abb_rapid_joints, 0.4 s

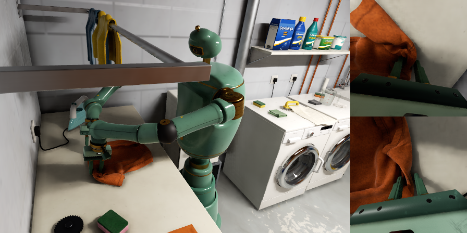R joints 95 18 -119 61 -79 56 -71, 604 -105 928, 13 30 -95, 99 -1 14, 30. L joints 83 9 -92 53 -129 88 111, 608 85 930, 14 0 -99, 99 1 14, 30. Torso joints 380. Base. Camera 686 967 1638, -41 -80 -44, -91 41 9
T_ROB_R: MoveAbsJ [94.7,18.0,-119.2,61.4,-79.0,55.6,-71.4], vmax, fine, tool0;
T_ROB_R: g_MoveTo 30.0;
T_ROB_L: MoveAbsJ [82.7,9.3,-91.8,53.1,-129.4,88.0,110.6], vmax, fine, tool0;
T_ROB_L: g_MoveTo 30.4;
Set_torso [379.9];
Set_base [0.0,0.0,0.0];

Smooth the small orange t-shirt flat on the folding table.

T_ROB_R: MoveAbsJ [96.9,18.8,-119.4,62.6,-79.2,57.2,-71.2], vmax, fine, tool0;
T_ROB_R: g_MoveTo 33.0;
T_ROB_L: MoveAbsJ [84.3,9.4,-91.7,53.1,-128.7,89.6,109.5], vmax, fine, tool0;
T_ROB_L: g_MoveTo 33.4;
Set_base [0.2,0.0,0.0];
